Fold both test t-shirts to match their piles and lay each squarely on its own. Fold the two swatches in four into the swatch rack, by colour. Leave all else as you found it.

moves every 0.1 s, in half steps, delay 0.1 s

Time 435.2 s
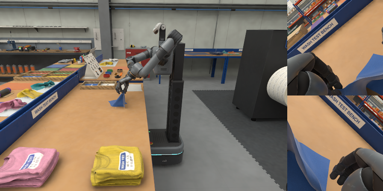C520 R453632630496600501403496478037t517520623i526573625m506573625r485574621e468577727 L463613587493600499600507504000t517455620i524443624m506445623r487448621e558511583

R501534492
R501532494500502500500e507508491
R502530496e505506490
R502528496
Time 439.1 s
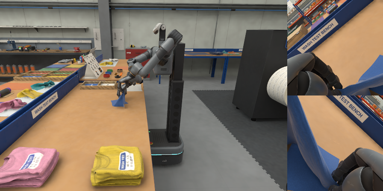C520 R453643629494600501402495482000t518544620i525559625m506558624r487552621e471582724 L462612587493600500600507504000t517455620i524443624m506445623r487448621e558511584

R500458524499508506500m500489495e488482517 L487488507
R500460522501508506500 L487488509500504502500
R500462520499506506500 L485490507
R502464520499506506500 L481490508502502500500
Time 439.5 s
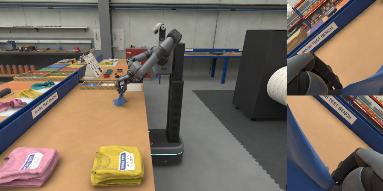C520 R453634634490599500401490487000t518544621i525558625m506557624r487552621e468579727 L460609588491600499600509501000t517455620i524443624m506445623r487448621e557510584

R502462520499508506500 L479492508500502500500
R502462520499508506500 L479492510500504502500
R500464522502512504500 L479494510500510502500
R500464522502516504500e494484501 L477494512500518502500
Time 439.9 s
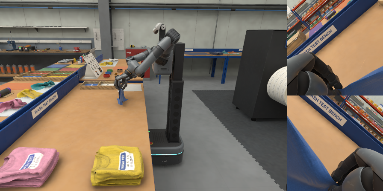C520 R453626639485599500401485493000t518544621i524558625m506557624r487552621e467577731 L455608590491600500600509498000t517455620i524443624m506445623r487448621e554509584

R500466520502518504500r500499500e492474495 L473496513502520504500
R500466520502520502500t503524488e490464495 L470496517502520504500
R502464522502520502500e490458495 L466498521500520502500
R502464524502518504500e490456495 L462498522500520502500
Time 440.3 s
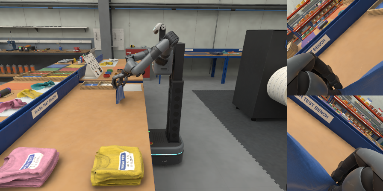C520 R453619643483599503402483507000t518544621i524558625m506557624r487551621e465572730 L449607593489599502598511484000t517455620i524443624m506445623r487448621e551513580

R502464522502518504500e492458495 L459498524502520502500
R502466522502518502500i498480491e495460493 L457496526502520504500
R504468522502518502500e494454497 L457498528500520504500
R504470522502518504500e496458498 L459500530500518502500e466536481
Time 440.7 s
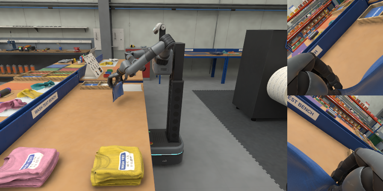C520 R453611649481598506404480520000t518544621i524558625m506558625r487551621e463563729 L440606599488599504594513469000t517455620i524443624m506445623r487448621e544518576

R500476520500516502500t503525487e498468498 L465500525500516502500e472534481
R500482516500512500500e500474500 L472498517502512502500
L485498511502506502500
hold
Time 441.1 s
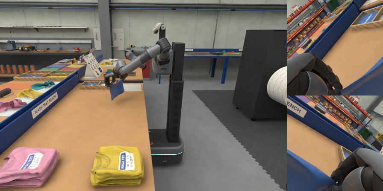C520 R453606653480598507407479529000t518544621i524558625m506558625r487551621e463555729 L433607603488599506590514459000t517455620i524443624m506445623r487448621e537524573

hold
hold
hold
hold
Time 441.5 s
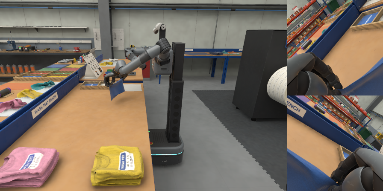C520 R454606653480598508407479529000t518544621i524558625m506558625r487551621e463555729 L433606604487599506590514459000t517455620i524443624m506445623r487448621e537525573

hold
R500498502
Le502512496
Le507522491
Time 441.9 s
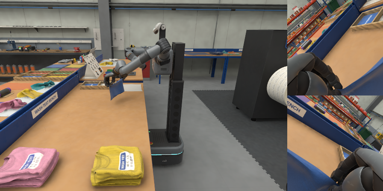C520 R454606653480598508407479529000t518544621i524558625m506558625r487551621e463555729 L433606604487599506590514459000t517455620i524443624m506445623r487448621e537525573

R500500500 Le507526489
Le505526488
Le505522490
hold
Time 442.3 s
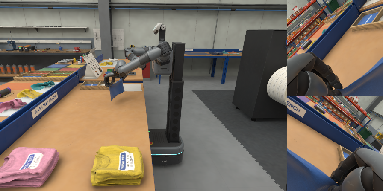C520 R453606653480598508407479529000t518544621i524558625m506558625r487551621e463555729 L433606603487599506590515459000t517455620i524443624m506445623r487448621e538530570

hold
hold
hold
hold
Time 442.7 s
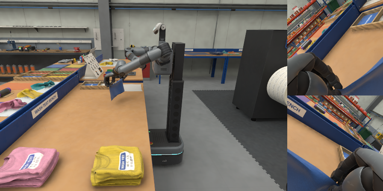C520 R453606653480598508407479529000t518544621i524558625m506558625r487551621e463555729 L433606604487599506590514459000t517455620i524443624m506445623r487448621e539531570

hold
hold
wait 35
Le495482508
Le491470513
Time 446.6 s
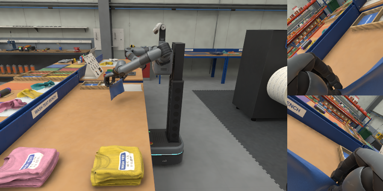C520 R453606653480598508407479529000t518544621i524558625m506558625r487551621e463555729 L433606604487599506590515459000t517455620i524443624m506445623r487448621e539531570

hold
R502500500 L502500498e495480510
R513500493e503492488 L513500493e507478509
R527498489e506482478 L523498488e522484504
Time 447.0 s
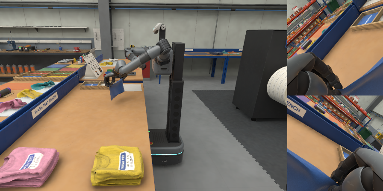C520 R454606652480598508407479529000t518544621i524558625m506558625r487551621e463555729 L433606603487599506590514459000t517455620i524443624m506445623r487448621e537526572

R542498484e509476469 L538498486e532484505
R550500481e512474461 L548500483e539476512
R544500482e513478465 L544500482e535480511
R531500487e511484473 L532502485498498498500e525488509
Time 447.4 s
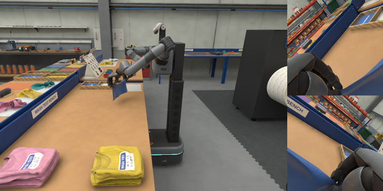C520 R463606649480598508407479529000t518544621i524558625m506558625r487551621e465551723 L441606600486599506590515459000t517455620i524443624m506445623r487448621e544522574

R513504493e505486486 L513506491e508494505
R498508502498500496500e500486500 L498510498498500496500e492500499
R483518508499500494500e497478512 L485518505499500494500
R475530514499500494500e497478514 L475528512497500494500
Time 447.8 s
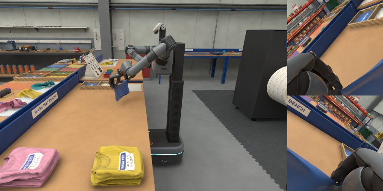C520 R465608648482598507406480529000t518544621i524558625m506558625r487551621e466547720 L443607598488599505590513459000t517455620i524443624m506445623r487448621e546521575

R471532513498500496500e497480514 L471530513497500494500e464544478
R473526511498500496500e497484514 L475524508e483566472
R477524510497500494500e494496516 L478522504500500498500e497592466
R477524510497500492500 L473524509498500496500e487602469
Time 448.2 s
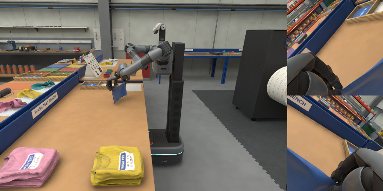C520 R459614650485599506406484530000t518544621i524558625m506558625r487551621e465543723 L438614601492600504591508459000t517455620i524443624m506445623r487448621e540530570

R471524511497500492500 L467526511495500491500e472590479
R464524515497500490500 L464526515493500489500
R462522518495500487500 L466524517495500489500
R464522519495500487500 L466522517495500491500
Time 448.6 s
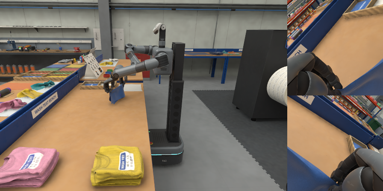C520 R452620653493600504405492530000t517544621i524558625m506558625r487551621e464545728 L431619603499600501591502459000t517455620i524443624m506445623r487448621e535549565

R466522517495500489500 L464522517495500491500
R466522515497500490500 L464522517495500493500
R468524515497500490500 L468524517495500493500t504477488m500507497e454546514
R468526517495502489500e493524531 L468526515497500492500
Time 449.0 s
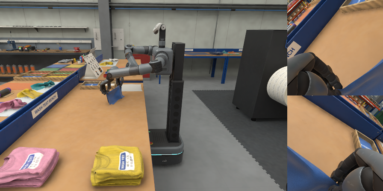C520 R444625656502600501405502530000t517544621i524558625m506558625r487551621e462548736 L423625607506600497591493459000t517455620i524443624m506445623r487448621e522563567

R468526517495500487500 L468526515497500492500
R466526517497500490500 L468526517495500491500
R468528517497500490500 L468528515495500491500i499518492
R469526513495500489500 L466526515495500493500
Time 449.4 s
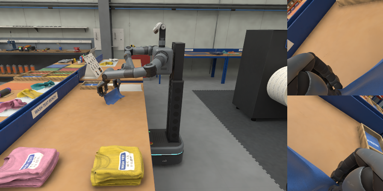C520 R438631659510600499405510530000t517544621i525558625m506558625r487551621e461552740 L417630610512599495590487460000t517455620i524443624m506445623r487448621e514568571

R469528513495500487500 L466526515497500494500
R471530513495500489500 L469528513497500492500
R470530515497500490500 L471530511495500491500
R470532515497500492500 L473532511495500493500
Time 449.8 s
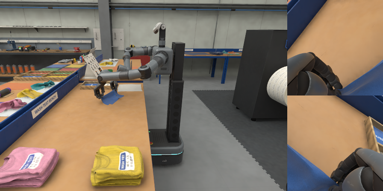C520 R432637662519598495406519530000t517544621i524558625m506558625r487551621e461556744 L410637613519598492589480460000t517455620i524443624m506445623r487448621e505573577

R471532513497502494500 L475532512497500494500
R477528512498502496500 L479526508
R485520509498500496500 L483520506498500498500
R492510503 L492510503
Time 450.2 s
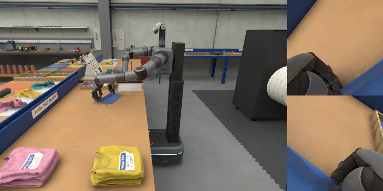C520 R426644665524597494408524530000t517544621i524558625m506558625r487551621e461560745 L405643615523597490588475461000t517455620i524443624m506445623r487448621e497576583

L498502500498500500500
hold
L500500500
Lt504477488
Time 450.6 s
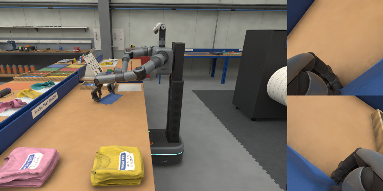C520 R426644665524597493408525530000t517544621i524558625m506558625r487551621e461561745 L404644615524597489588474461000t517455620i524443624m506445623r487448621e495577584

Rt503520491i499483493m500490496r500501500 Lt503482492i499515494m500505498r500499500
R498498502t501506498i499492497m500495498r500504500 L498500502t501496499i499507498m500501500r500496500
R496498504t500490502i500502499m500503499r499507500 L496498502t500511502i500497500m500494501r499492500
R494498503t500492502i500500499m500500499 L494498503t500510503i500499500m500497501r500495500
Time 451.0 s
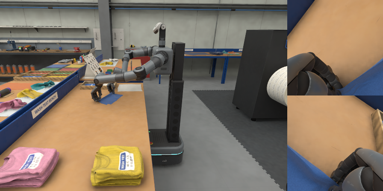C520 R425644665524597494408525530000t517543621i525558625m506558625r487554621e461561745 L404644615523597489588474461000t517455621i524442625m506444624r487446621e495577585

R494498503t500486502i501506500m500506499r499508500 L494498503t500516503i501493500m500492501r499492500
R494498503t500494501i500503501m500502500r500504500 L494498503t500507501i500497500m500498500r500497500
R494498503t500492501i501507501m500507501r499508500 L494498503t500508500i501494500m500494500r499493500
R496498502t500493500i501508500m500508501r499509500 L496498504t500507500i501493500m500493500r499492500
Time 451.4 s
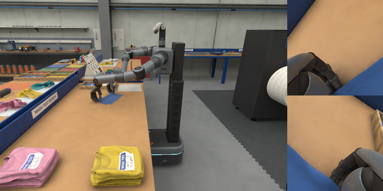C520 R424644666524597493408525530015t517531624i525562625m506562624r486561621e461561745 L402643616523597489588474461015t517469624i525438624m506438624r486438621e494577586

Lt500506500m500493500
hold
Ri500501500 L500500500
hold
Rt500499500 Lt500501500i500499500
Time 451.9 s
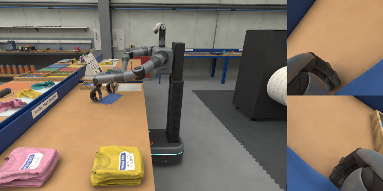C520 R423644666524597493408525530029t517524623i526570625m506570625r485570621e461561746 L402643616523597489588474461028t517476624i526431624m506430624r485430621e493577586

R500496502 L498496502
R498490502t500498500i500501500m500501499r500501500 L496490504t500501500i500499500m500499500r500499500
R496482502e498484502 L496482504t500501500i500499500
R494474501t500498500i500502500m500502500r500502500 L496476504t500502500i500499500m500498500r500498500
R494468501500498500500 L496470502i500499500
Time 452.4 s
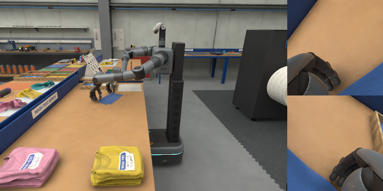C520 R423642666524597493408525530031t517523623i526570625m506570624r485571621e461559746 L401641617523597489588474461030t517477624i526430624m506430624r485430621e493577586

R496464502500494502500 L498464502
R495464508501486506500 L500462498502500504500
R495460514501474510500 L501458494503500506500
R494456520501468512500 L503456490505500507500
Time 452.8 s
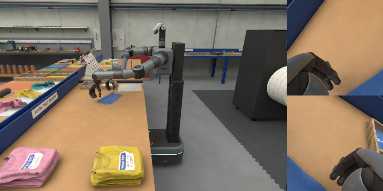C520 R422634667522597495406523525033t517522623i526572625m506572625r485572621e461555748 L401634617522597490589476461033t516478624i526429624m506428624r485428621e493574585

R495454526501468512500e505462547 L503454486503500508500
R495450534501468512500e507462549 L504450484503500508500
R494446536501468510500e511464553 L506446482503500506500
R495452532501474508500 L506450482503500506500
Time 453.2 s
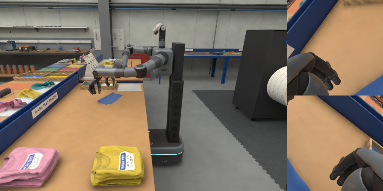C520 R420624673514599500401514501033t517522623i526572625m506572625r485572621e462548758 L401624614516598492590482460033t516478624i526429624m506428624r485428621e497571581

R497466526501480506500 L507466487502500504500
R497476514500488504500 L501478492502500502500
L500494496
hold
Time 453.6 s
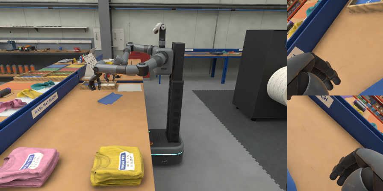C520 R419616678508600502401508486033t517522623i526572625m506572625r485572621e464543767 L402616611513599494590486460033t516478624i526429624m506428624r485428621e500568578

L500500500
hold
L500498502
L499496508504504502500
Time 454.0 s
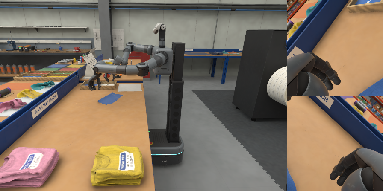C520 R419616678508600502401508485033t517522623i526572625m506572625r485572621e464543767 L402616611513599494590486460033t516478624i526429624m506428624r485428621e500568578

L500492516507510507500
L501486526511514511500
L501480532517516514500e511504493
L500472538520520518500e515504491
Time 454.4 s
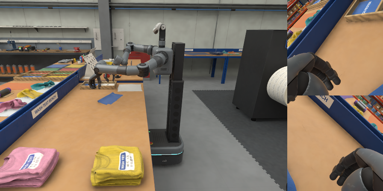C520 R419616678508600502401508486033t517522623i526572625m506572625r485572621e464543767 L402614616507600500587494452033t516478624i526429624m506428624r485428621e501569577

L500462544524522524500e519508490
L500452544525522529500e521510490
L500444540529520533500e525510488
L498434536531518537500e531510487
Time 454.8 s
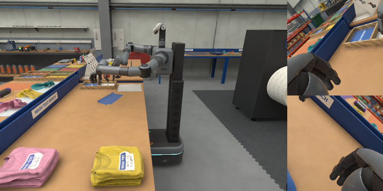C520 R419616678508600502401508486033t517522623i526572625m506572625r485572621e464543767 L401603626486597521575524439033t516478624i526429624m506428624r485428621e506570575

L497426528530512541500e531510487
L494422516530504541500e531508487
L492420501528498541500e535510487
L489422485526490541500e537510488
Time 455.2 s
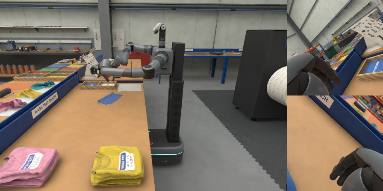C520 R419616678508600502401508486033t517522623i526572625m506572625r485572621e464543767 L399588631463584539562554443033t516478624i526429624m506428624r485428621e511571573

L489432469523482536500e537508488
L488446455519476530500e537508490
L489460445516472522500e539506490
L490480437511468513500e539502490
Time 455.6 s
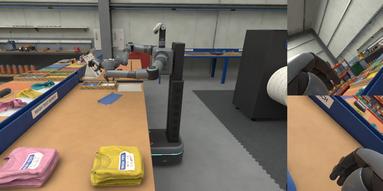C520 R419616678508600502401508486033t517522623i526572625m506572625r485572621e464543767 L396574623438565544552576461033t516478624i526429624m506428624r485428621e519573570

L493502433506466505500e533500491
L498522434500466496500e535500491
L508542440495468487500
L515558449492474479500e533496493
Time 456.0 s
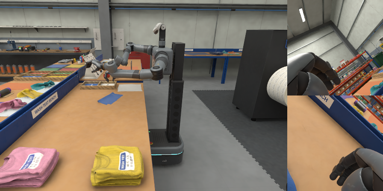C520 R419616678508600502401508486033t517522623i526572625m506572625r485572621e464543767 L395576609429564530559577477033t516478624i526429624m506428624r485428621e527572568

L522566460492480475500e527492495
L531574471491486471500e527490495
L538574482489492469500e522494496
L541572492489498469500e520492496
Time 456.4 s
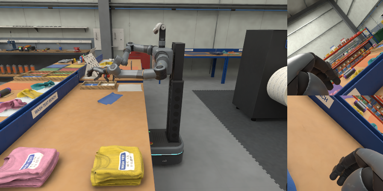C520 R419616678508600502401508486033t517522623i526572625m506572625r485572621e464543767 L401591600439578516576563481033t516478624i526429624m506428624r485428621e533571567

L544566500489502471500e518486496
L544558504491504473500e514488497
L540550506492504475500e514492497
L533540507496506480500e506494499
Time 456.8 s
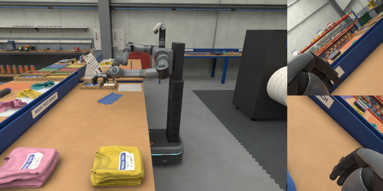C520 R419616678508600502401508486033t517522623i526572625m506572625r485572621e464543767 L411605600458590511587544476033t516478624i526429624m506428624r485428621e538570566

L525528507497506486500e506494499
L518516506497504490500e504492498
L510508503
hold
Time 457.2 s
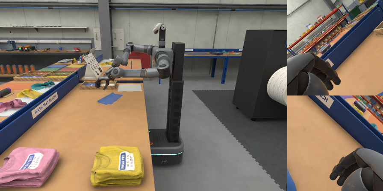C520 R419616678508600502401508486033t517522623i526572625m506572625r485572621e464543767 L416611601467594510589535472033t516478624i526429624m506428624r485428621e539569566

hold
hold
L500512500t500501500i500499500m500499500r500499500
L502526502t500503500i500497500m500497500r500497500
L502540504i500497500
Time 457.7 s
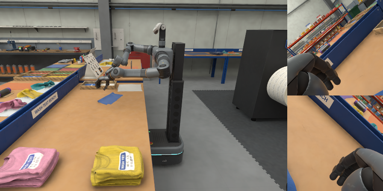C520 R419616678508600502401508486033t517522623i526572625m506572625r485572621e464543767 L416612601467594510590534472033t516478624i526428624m506428624r485428621e539569566

L502550504
L500552504t500504500i500497500m500497500r500497500
L500550502t500503500r500498500
L500548502t500504500i500496500m500496500r500496500
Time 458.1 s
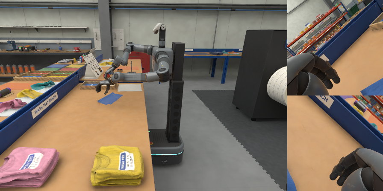C520 R419616678508600502401508486033t517522623i526572625m506572625r485572621e464543767 L416622602467594510590534472040t516481624i526425624m506425624r485425621e539576567

L502544502i500498500m500498500r500498500
L502542500t500504500i500496500m500496500r500496500
L502538500
L502536500m500498500
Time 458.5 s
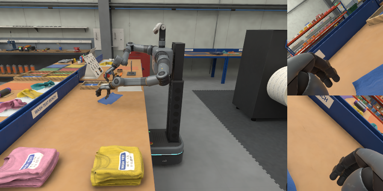C520 R419616678508600502401508486033t517522623i526572625m506572625r485572621e464543767 L417632602467594510590534472048t516485624i526421624m506421625r485421621e539583569

L502532502
L500524500
L500516500
hold
